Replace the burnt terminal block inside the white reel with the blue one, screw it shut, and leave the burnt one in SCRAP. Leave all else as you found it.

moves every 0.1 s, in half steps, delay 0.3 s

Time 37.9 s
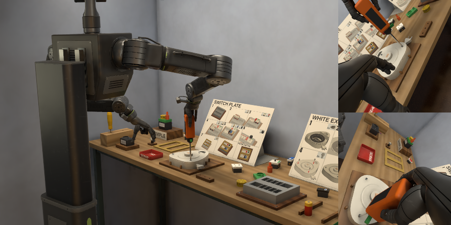C512 R522614735501600500481500598036t514515604i517564605m504564605r489563602l477559592e547543646 L468632738500600500402500480081t513511603i520411604m505410605r492466555l482467550e370581741

R500504496
R500506496
R499508498
R499510498
R499512498
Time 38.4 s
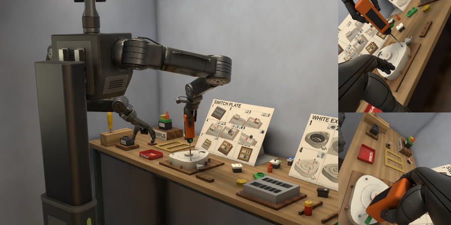C512 R521614735501600500481500598036t514515604i517564605m504564605r489563602l477559592e546543646 L468632738500600500402500480081t513511603i520411604m505410605r492466555l482467550e371581741

hold
hold
hold
hold
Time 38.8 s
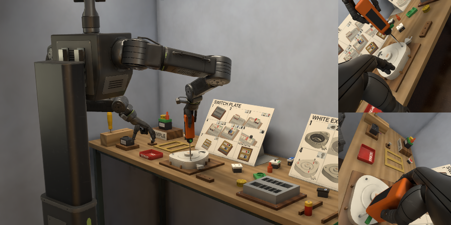C512 R521614735501600500481500598036t514515604i517564605m504564605r489563602l477559592e546543646 L468632738500600500402500480081t513511603i520411604m505410605r492466555l482467550e371581741

R501512497
hold
hold
hold
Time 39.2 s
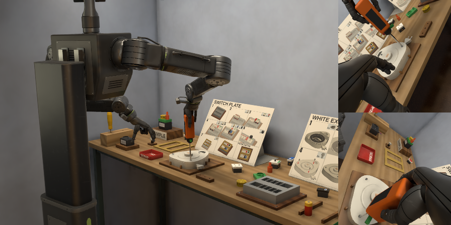C512 R521614735501600500481500598036t514515604i517564605m504564605r489563602l477559592e546544646 L468632738500600500402500480081t513511603i520411604m505410605r492466555l482467550e371581741

hold
hold
hold
hold
